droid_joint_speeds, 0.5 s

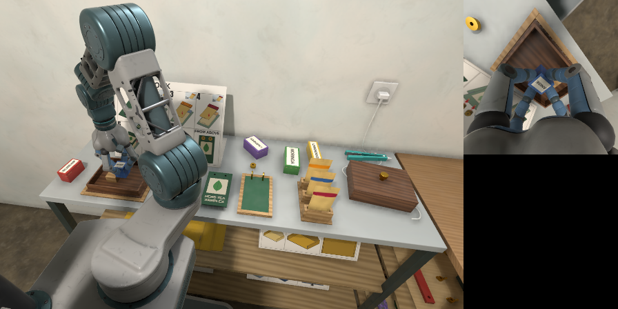R joints 17 -74 15 122 0 42 -35, 393 227 80, 0 1 -100, -4 100 0, 31, tips 0 -24 156, 26 0 157, 0 26 157, -25 0 157. Torso joints 575. Base. Camera -151 -226 662, 75 10 -65, 16 -99 3

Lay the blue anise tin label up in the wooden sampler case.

[0.12, -0.14, 0.17, -0.06, 0.00, -0.12, 0.02, 0.90, 0.000, 0.000, 0.000, 0.000, 0.000, 0.000, 0.000, 0.000, 0.000, 0.000, 0.000, 0.000, 0.000, 0.000, 0.000, 0.000]
